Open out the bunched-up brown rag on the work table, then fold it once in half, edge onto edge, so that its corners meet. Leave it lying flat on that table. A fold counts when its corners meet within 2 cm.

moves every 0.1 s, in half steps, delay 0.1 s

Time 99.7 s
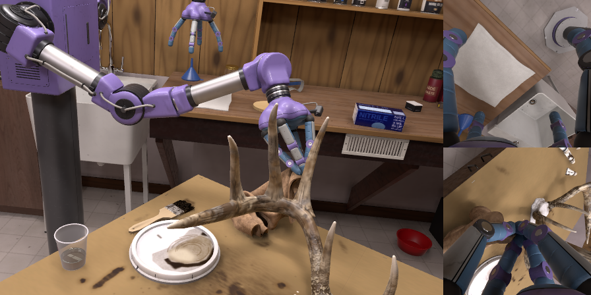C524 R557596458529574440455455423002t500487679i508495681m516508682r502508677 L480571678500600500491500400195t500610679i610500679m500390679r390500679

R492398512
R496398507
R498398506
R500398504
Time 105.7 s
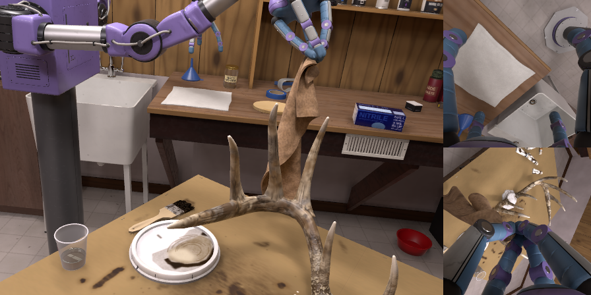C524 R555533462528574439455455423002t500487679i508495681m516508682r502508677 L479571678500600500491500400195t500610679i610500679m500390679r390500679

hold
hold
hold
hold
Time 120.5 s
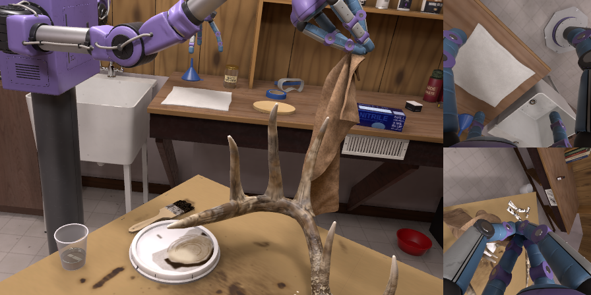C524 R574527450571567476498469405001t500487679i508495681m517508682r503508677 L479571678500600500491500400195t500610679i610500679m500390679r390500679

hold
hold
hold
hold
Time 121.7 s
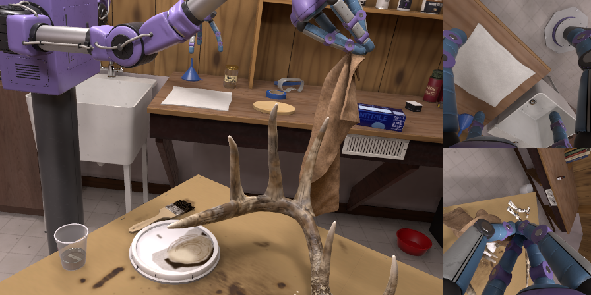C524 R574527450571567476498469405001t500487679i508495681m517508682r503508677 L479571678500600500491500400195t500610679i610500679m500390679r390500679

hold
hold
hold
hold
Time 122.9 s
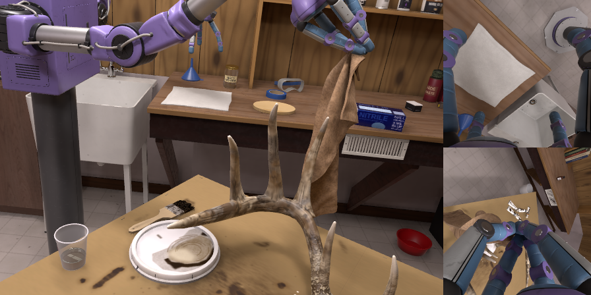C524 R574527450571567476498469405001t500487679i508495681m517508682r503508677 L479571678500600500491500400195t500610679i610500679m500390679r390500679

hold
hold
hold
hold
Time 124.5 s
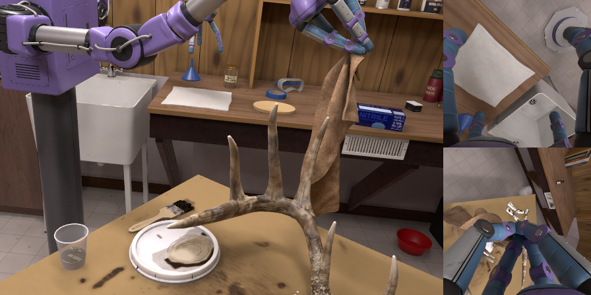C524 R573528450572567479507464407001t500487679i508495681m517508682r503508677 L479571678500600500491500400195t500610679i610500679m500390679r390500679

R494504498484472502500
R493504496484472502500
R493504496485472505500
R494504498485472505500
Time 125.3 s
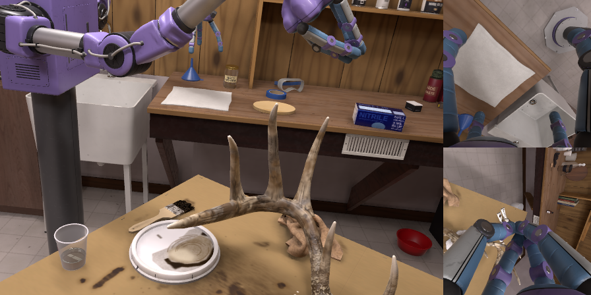C524 R570530449574567494543445429001t500487679i508495681m517508682r503508677 L479571678500600500491500400195t500610679i610500679m500390679r390500679

R472526499485476505500
R460538500487478506500r529492471
R452550505487478506500t500522486i467504474m482466474r519491482
R444556506486480507500t500515490i476504482m482473482r511491490
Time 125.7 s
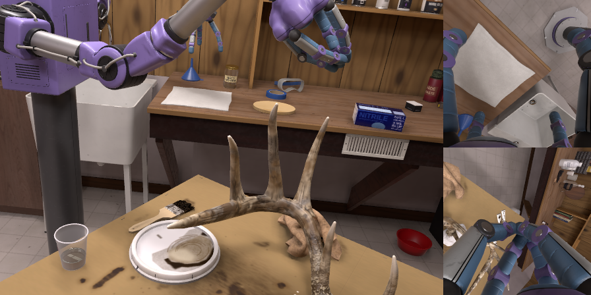C524 R562537450573568498556439444002t500488678i507497680m519509680r505509673 L479571678500600500491500400195t500610679i610500679m500390679r390500679

R440562509486482507500t500508495i485504490m483482490r502491497
R439564510484482506500t500502498i495505496m483491496r494491503
R439566513483482508500t500501499i496505497m483492497r493491504
R439566518482482510500t500502498i495506497r495492503
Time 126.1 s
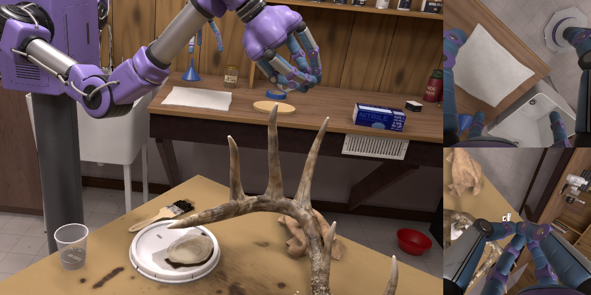C524 R549550452570571499565435459006t500486679i510497680m510512682r497505676 L479571678500600500491500400195t500610679i610500679m500390679r390500679

R440566519482484510500t500502498
R445564519482486510500i494505496
R454552516485488509500m496491494r503499498
R467538514488490507500t500501500i499504499m497496497r498499500
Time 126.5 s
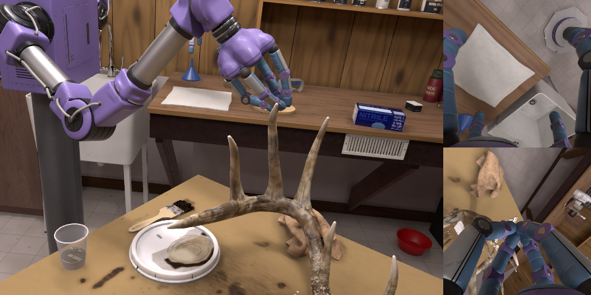C524 R537563456567574496571434476007t500485678i510498680m505512682r493501678 L479571678500600500491500400195t500610679i610500679m500390679r390500679

R481522507
hold
Rm498495498
Rt500502500
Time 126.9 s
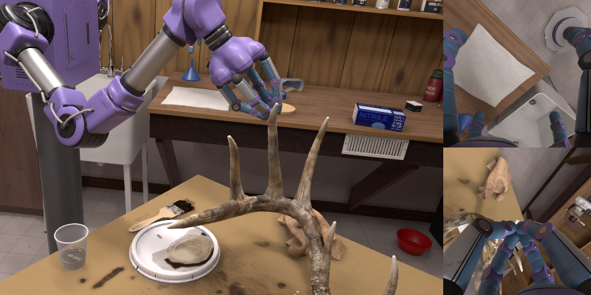C524 R535566457566575495573435479008t500485679i511499680m502513682r491501678 L479571678500600500491500400195t500610679i610500679m500390679r390500679

R502502501t500494500i510503499m499507498r489500500
R505508503504506500500t500482500i526502502m499522500r476500501
R509518508508514498500t500471500i530502501m500528500r466500500
R513528513512520496500t500472500i536500500m500535499r465500501
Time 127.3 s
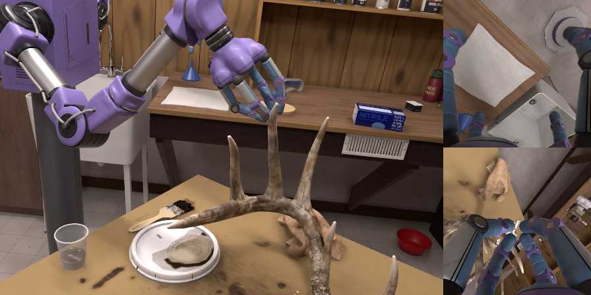C524 R536568458566575495572435474039t500469679i529501681m501529681r473501678 L479571678500600500491500400195t500610679i610500679m500390679r390500679

R515534517515524495500t500466500i537500498m499536498r460500500
R519538519517528496500t500463500i541499498m499541498r460500500
R520540520517528496500t500468500i532499499m499533499r468500500
R520538520516528494500m500520499
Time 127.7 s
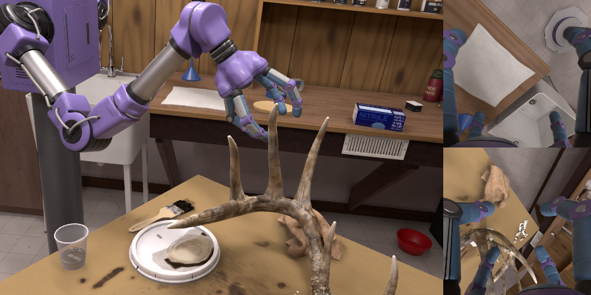C524 R540575461566574491563438453126t500426679i573501679m501572680r428501679 L480571678500600500491500400195t500610679i610500679m500390679r390500679

R519540519516528494500
R519540519518528495500t500499500i502500500
R519540519518530495500m500501500
R519540519516530494500i499499500m499500500r500499500
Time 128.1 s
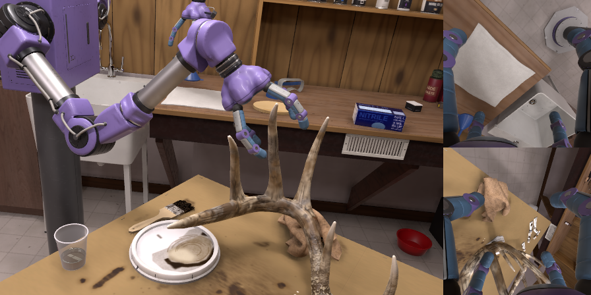C524 R544584465567573486548443433141t500420679i581501679m501580679r420501679 L479571678500600500491500400195t500610679i610500679m500390679r390500679

R520538520515528495500
R520538520517528496500
R519540519518528495500
R519540519516528494500
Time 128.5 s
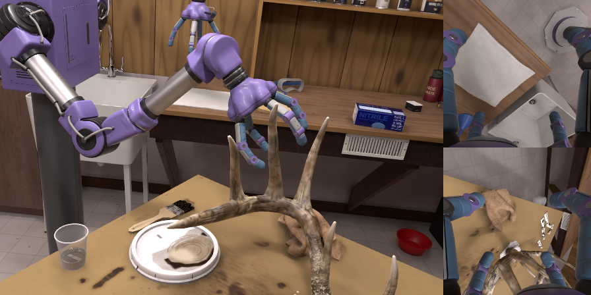C524 R548592469566573481530452418140t500420679i580500679m500580679r420500679 L479571678500600500491500400195t500610679i610500679m500390679r390500679

R519540519516528494500
R520538520516528494500
R519538519517528496500
R519540519517528496500
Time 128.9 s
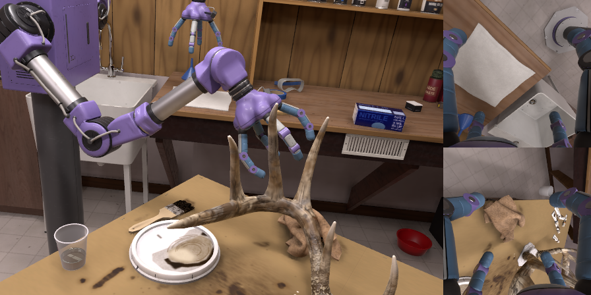C524 R552601473564573476510462408140t500420679i580500679m500580679r420500679 L479571678500600500491500400195t500610679i610500679m500390679r390500679

R520538520516528494500
R519538519516526494500
R517534518515524495500
R515526514512520496500
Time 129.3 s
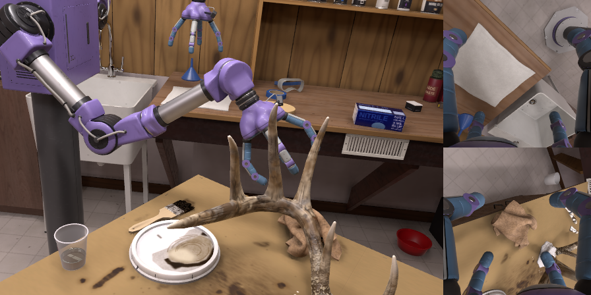C524 R556609477562574473490474404140t500420679i580500679m500580679r420500679 L479571678500600500491500400195t500610679i610500679m500390679r390500679

R510520511507514497500
R504510505504508498500
hold
hold
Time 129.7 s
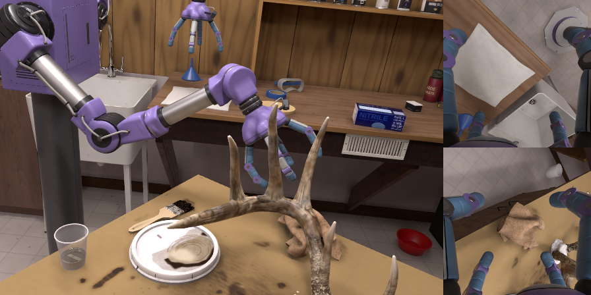C524 R557611478561574472483478404140t500420679i580500679m500580679r420500679 L479571678500600500491500400195t500610679i610500679m500390679r390500679

hold
R502502497495494504500t500505500i494500500m500494500r506500500
R503504495489490510500t500512500i488500500m500488500r512500500
R505504492484486514500m500488500r512500500
R507504490480482516500t500510500i488500500m500488500r512500500
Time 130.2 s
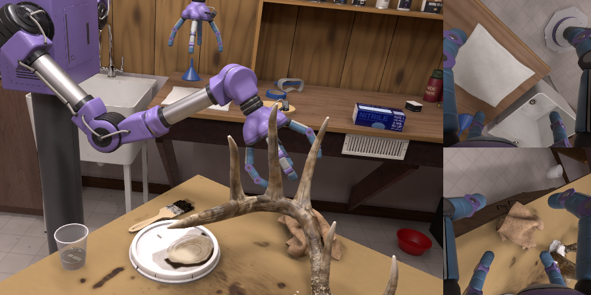C524 R558612477559575471489472405126t500428679i573500679m500573679r427500679 L479571678500600500491500400195t500610679i610500679m500390679r390500679

R508506488477480516500t500511500i488500500m500488500r512500500
R508508488477480516500t500511500i488500500m500488500r512500500
R508506488479480517500t500512500i488500500m500488500r512500500
R508506488479480517500t500513500i488500500m500488500r512500500
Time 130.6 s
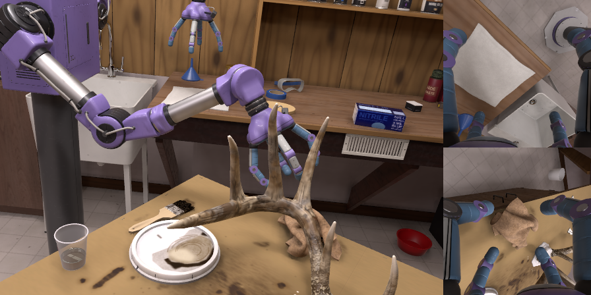C524 R559613475554577467507456410099t500441679i559500679m500559679r441500679 L479571678500600500491500400195t500610679i610500679m500390679r390500679

R508506488477480516500t500513500i487500500m500488500r512500500
R506506487477480516500t500512500i488500500m500488500r512500500
R505508489479480517500t500504499i494500499m500494499r506500499
R507508490479480517500t500513495i482500493m500482494r518500494
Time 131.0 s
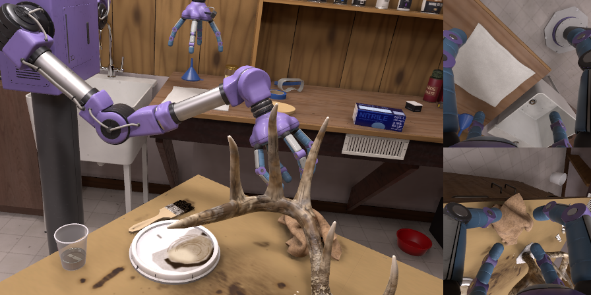C524 R560615472549578462526445421070t500456679i545500679m500546679r454500679 L479571678500600500491500400195t500610679i610500679m500390679r390500679

R509506489477480516500t500504499i495500499m500496499r504500499
R508506488477478516500t500510497i488500496m500488496r512500496
R506506487477478516500t500497502i503500502m500503502r497500502
R506506487477480516500t500495502i506500503m500506503r495500503
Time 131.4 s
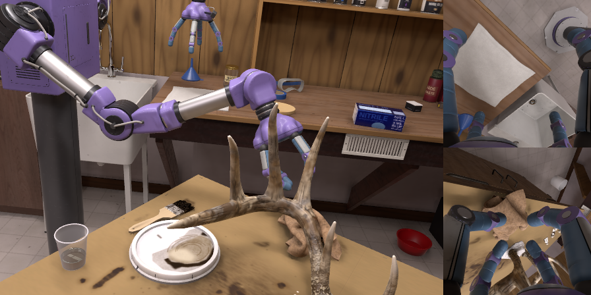C524 R562616469546578457546438436051t500464676i535500676m500535676r465500676 L479571678500600500491500400195t500610679i610500679m500390679r390500679

R507508490479480517500
R507508490479480517500m500505502
R508508488477480516500
R508506488477480516500
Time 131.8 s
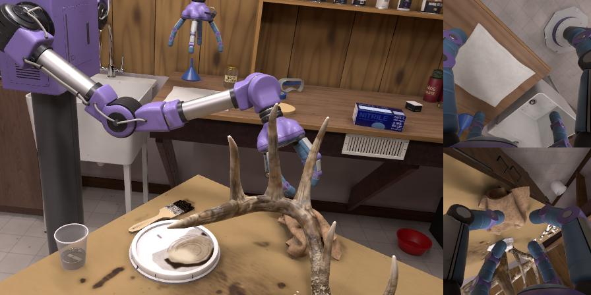C524 R563618466543576451562436455064t500458679i542500679m500542679r459500679 L479571678500600500491500400195t500610679i610500679m500390679r390500679

R508506488477480516500
R506506487479480515500
R505510489479480515500
R507512490479480517500
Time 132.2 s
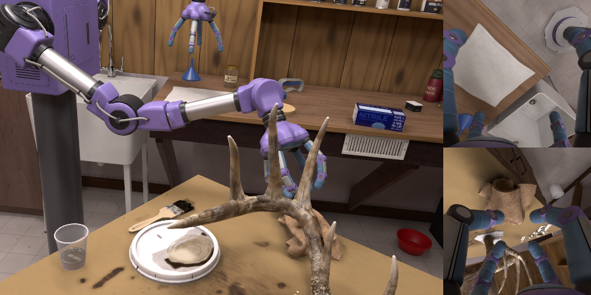C524 R565619464542573445575439476064t500458679i542500679m500542679r458500679 L479571678500600500491500400195t500610679i610500679m500390679r390500679

R507522490481482514500
R508530488486486510500
R505538489491492506500
R505536492
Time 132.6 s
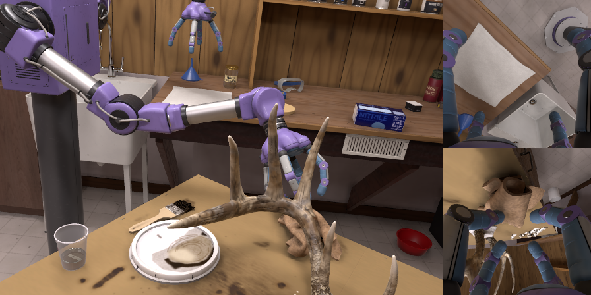C524 R566624461541570442583445492064t500458679i542500679m500542679r458500679 L479571678500600500491500400195t500610679i610500679m500390679r390500679

R503534495
R503532495
R503530495
R502528497500500500500
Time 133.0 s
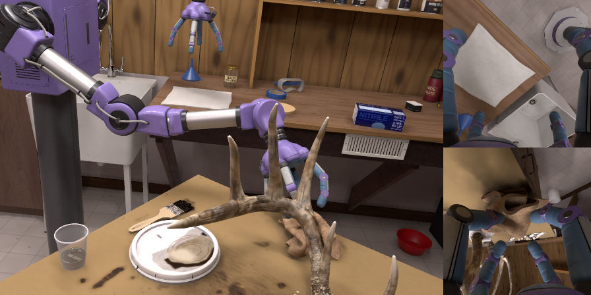C524 R567631460541570441583445493064t500459679i542500679m500542679r458500679 L479571678500600500491500400195t500610679i610500679m500390679r390500679

R501518498
Rt500496502
hold
Rt500493503
Rt500492503
R503510499498496503500t500492503
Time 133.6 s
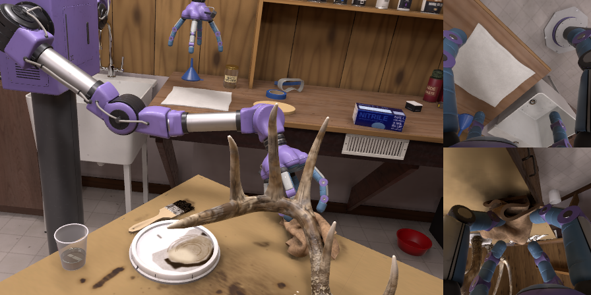C524 R567633459541570441583445493061t500462678i542500679m500542679r458500679 L479571678500600500491500400195t500610679i610500679m500390679r390500679

R504510500496492507500t500491503i501501499
R503508502493488507500t500491503
R503508502492486509500t500490503
R504508500493486510500i502500500
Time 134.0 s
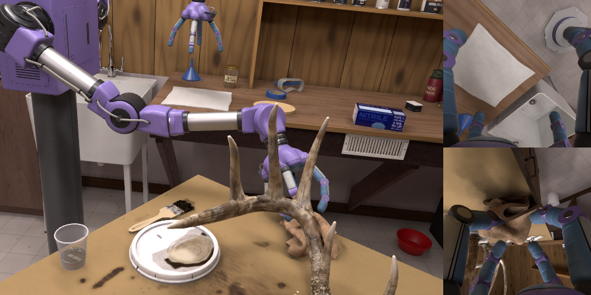C524 R568633460541569441586450501062t500460678i542501678m500542679r458500679 L479571678500600500491500400195t500610679i610500679m500390679r390500679

R504508500493488510500
R503508499493488510500t500491502i502499501
R502506501493490507500t500492502
hold
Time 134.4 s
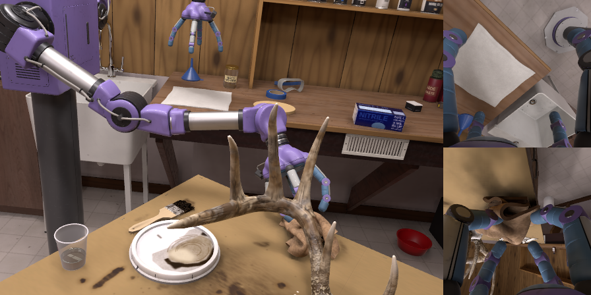C524 R569633460541570441590457511066t500457679i542501678m500542679r458500679 L479571678500600500491500400195t500610679i610500679m500390679r390500679

R500508500499498502500
Rt500495502i501499501
hold
Rt500502501i496499501m500495500r505500500
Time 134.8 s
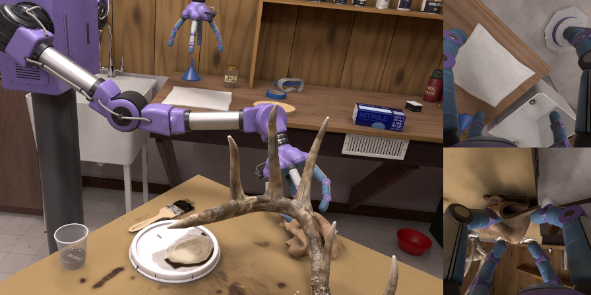C524 R569633461541569441590458513067t500456679i542500679m500542679r458500679 L479571678500600500491500400195t500610679i610500679m500390679r390500679

R498508499t500505500i495500500
R497510501t500506500i495500500m500495500r506500500
Rt500506500i494500500m500495500r506500500
R498508503t500505500i495500500m500495500r506500500
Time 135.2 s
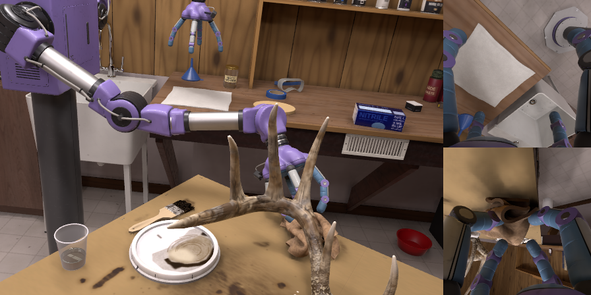C524 R568634460540570441590458513054t500463679i537500679m500537679r464500679 L479571678500600500490500400195t500610679i610500679m500390679r390500679

R498508503t500505500i495500500m500495500r506500500
R498508503t500505500i495499500m500494500r506500500
R501506503501500498500t500504501i495499500m500494500r506500500
R499506502t500504501i495499500m500494500r506500500
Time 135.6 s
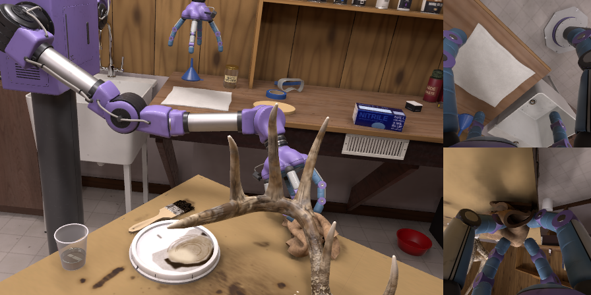C524 R568634461541569441590458513040t500470678i531501679m500531679r471500679 L479571678500600500491500400195t500610679i610500679m500390679r390500679

R498508503t500504501i494499500m500494500r506500500
Rt500505500i494499500m500494500r506500500
R500508504t500505500i494499500m500494500r506500500
R498508503t500505499i493499499m500494499r507500499
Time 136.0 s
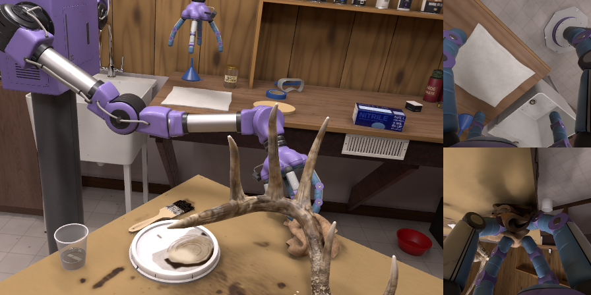C524 R568635461541569441590458513028t500476679i526502680m500524679r477500680 L479571678500600500491500400195t500610679i610500679m500390679r390500679

R498508503t500505500i493498499m500494499r507500499
R498510503t500505500i492498499m500494500r507500499
Rt500505500i492498499m500495500r507500499
R498510503t500506499i497497498m500494499r507500499
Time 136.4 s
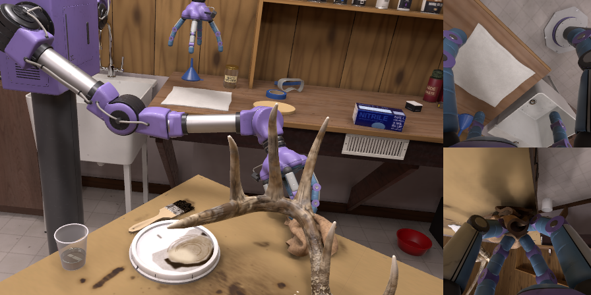C524 R567636462541569441590458513019t500480680i523503681m500519680r482500680 L479571678500600500491500400195t500610679i610500679m500390679r390500679

R498510503t500501499m500493499r508500499
R498510503m500492499r504500498
R498512503
R498512503t500501500m500495498r506500497
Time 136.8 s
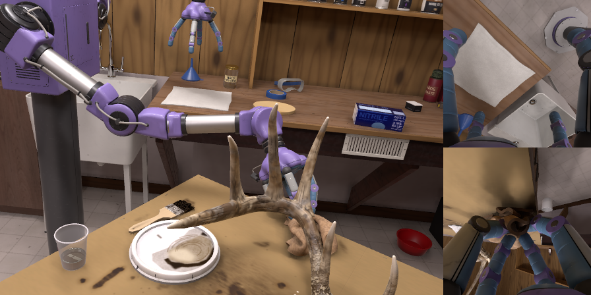C524 R567636462541569440590458513016t500481679i523504680m500516681r483500681 L479571678500600500491500400195t500610679i610500679m500390679r390500679

R497514505t500511495i483496491m500482489r521500489
R497514505t500520488i469496481m500468477r534500478
Rt500526482i461496473m499460468r543500468
Rt500525483
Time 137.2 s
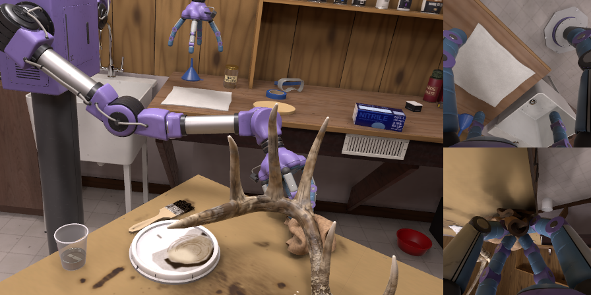C524 R566636462541569440590458513010t500484678i519504678m501514679r486500679 L479571678500600500491500400195t500610679i610500679m500390679r390500679

Rm499462470
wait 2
R497492501
R496474500
R496458495
R497450493
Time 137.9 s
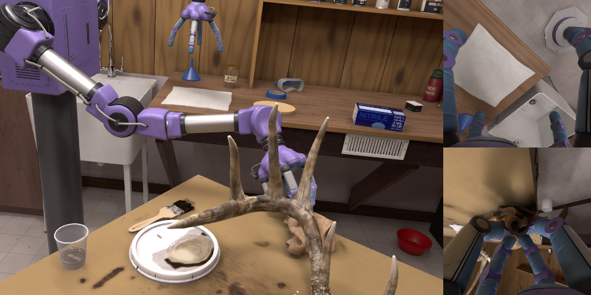C524 R566633463541569441590458513010t500484678i519504678m501514679r486500679 L479571678500600500491500400195t500610679i610500679m500390679r390500679

R499452494
R498460496
R498476499
R500490500
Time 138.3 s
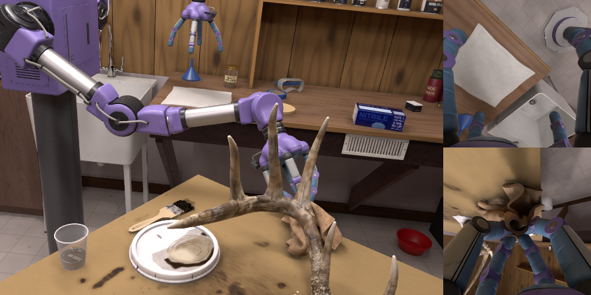C524 R565624461541569441590458513010t500484678i519504678m501514679r486500679 L480571678500600500491500400195t500610679i610500679m500390679r390500679

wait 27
Rr540500469
hold
hold
hold
hold
hold
hold
hold
hold
hold
hold
hold
hold
R479494510503496502500
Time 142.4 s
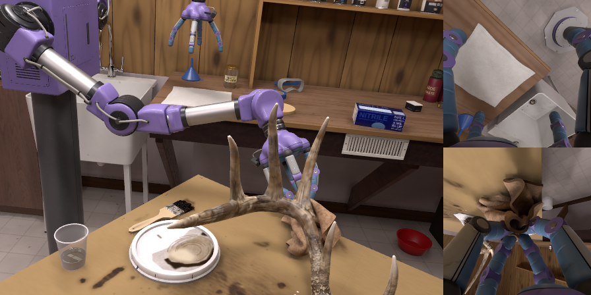C524 R565623461541569441590458512010t500484678i519504678m501514679r486500679 L479571678500600500491500400195t500610679i610500679m500390679r390500679

R458488521508494503500
R443482530512492503500
R436480533513492506500
R431486534515492507500
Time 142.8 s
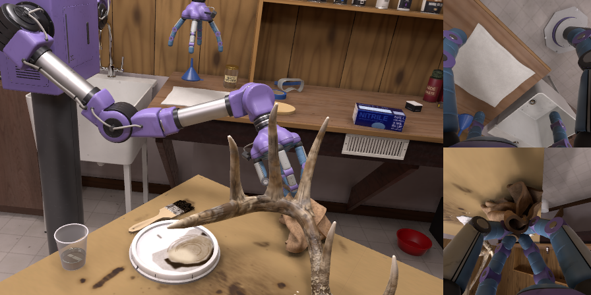C524 R556620466543574447590458514010t500484678i519504678m501514679r486500679 L480571678500600500491500400195t500610679i610500679m500390679r390500679

R431494536515492507500r540500470
R434508536512492508500
R439518535512492508500
R443528532512494508500
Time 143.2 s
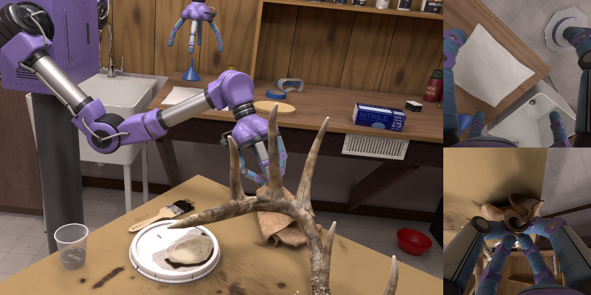C524 R542620475542579457590461516010t500484678i518504678m501514679r487500679 L479571678500600500491500400195t500610679i610500679m500390679r390500679

R447532530510494507500
R449534531508494505500
R453536529508494505500
R459536526507494507500
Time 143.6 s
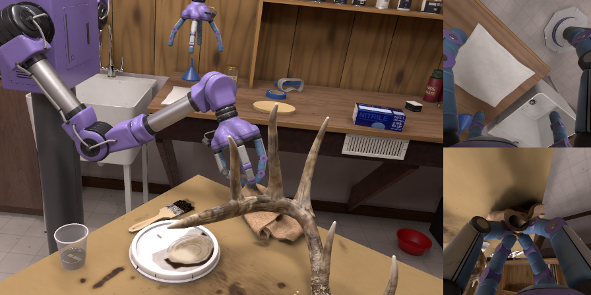C524 R531627481542583464591462518010t500484678i518504678m501514679r487500679 L479571678500600500491500400195t500610679i610500679m500390679r390500679

R467536522507494507500
R474534519506494506500
R479530515505494503500
R487520508
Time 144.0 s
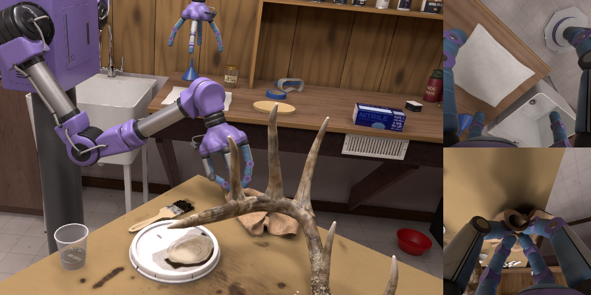C524 R524634486540586469591465520010t500484678i518504678m500514679r487499679 L479571678500600500491500400195t500610679i610500679m500390679r390500679

hold
R500500500
hold
hold
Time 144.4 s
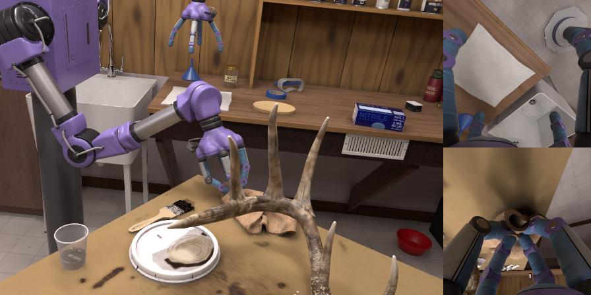C524 R523636487540587470591465521010t500484678i518504678m500514679r487499679 L479571678500600500491500400195t500610679i610500679m500390679r390500679

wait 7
Rt500519487i471496480m500468476r533501476
R500498500t500503495i491496492m500491490r510501490
R500496500t500485500i512496499m500516498r484501498
R500496500t500480501i519496501m500523500r477501500
R500496500t500479503i521496503m500526502r474501502
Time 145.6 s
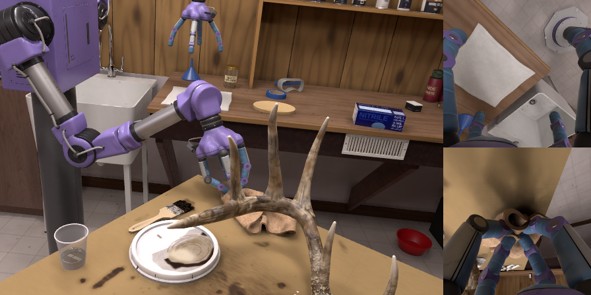C524 R523635487540587470591465521022t500476677i523502676m500519676r482500676 L479571678500600500491500400195t500610679i610500679m500390679r390500679

Rt500488502i514499503m500516502r483500502
Rt500497501i504500501m500506501r494500501
Rt500501500m499500500r500500501
Rt500504499i496500499m500497499r504500499
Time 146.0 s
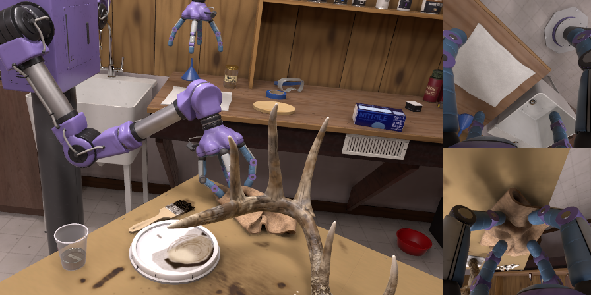C524 R523635487540587470591465521058t500461679i539500679m500539679r461500679 L479571678500600500491500400195t500610679i610500679m500390679r390500679

Rt500507497i491500497m500491497r509500497
Rt500508497i488500496m500489496r511500496
Rt500505498i492500497m500492497r507500497
Rt500501500i498500500m500498500r502500500
